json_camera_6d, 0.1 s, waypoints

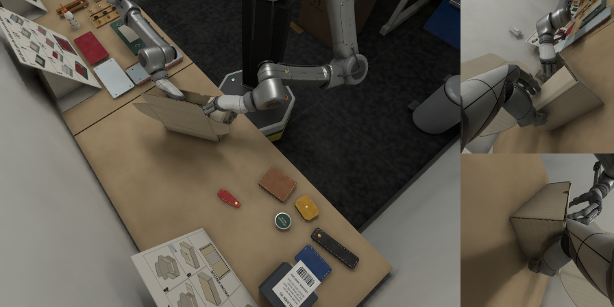R -233 -144 984, -22 91 34, 96 27 -12, 29, tips 15 27 134, 24 72 135, 7 72 135, -11 68 131. L -48 -127 903, -40 51 76, 91 31 26, 54, tips 13 -15 134, 25 -86 136, 7 -86 135, -12 -87 131. Base. Camera 1654, -5 -40 -91
{"right": {"position": [-0.233, -0.144, 0.984], "rotation": [0.199, -0.302, 0.932, 0.956, 0.270, -0.117], "gripper": 0.029, "thumb": [0.015, 0.027, 0.134], "index": [0.024, 0.072, 0.135], "middle": [0.007, 0.072, 0.135], "ring": [-0.011, 0.068, 0.131]}, "left": {"position": [-0.048, -0.127, 0.903], "rotation": [0.103, -0.800, 0.591, 0.912, 0.313, 0.264], "gripper": 0.054, "thumb": [0.013, -0.015, 0.134], "index": [0.025, -0.086, 0.136], "middle": [0.007, -0.086, 0.135], "ring": [-0.012, -0.087, 0.131]}, "base": [0.000, 0.000, 0.000]}

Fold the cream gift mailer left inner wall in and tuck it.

{"right": {"position": [-0.235, -0.140, 0.992], "rotation": [0.198, -0.265, 0.944, 0.954, 0.272, -0.124], "gripper": 0.029, "thumb": [0.015, 0.027, 0.134], "index": [0.025, 0.073, 0.135], "middle": [0.007, 0.072, 0.135], "ring": [-0.011, 0.068, 0.131]}, "left": {"position": [-0.054, -0.122, 0.918], "rotation": [0.144, -0.724, 0.675, 0.975, 0.220, 0.029], "gripper": 0.052, "thumb": [0.013, -0.017, 0.134], "index": [0.025, -0.085, 0.136], "middle": [0.007, -0.086, 0.135], "ring": [-0.012, -0.087, 0.131]}, "base": [0.000, 0.000, 0.001]}
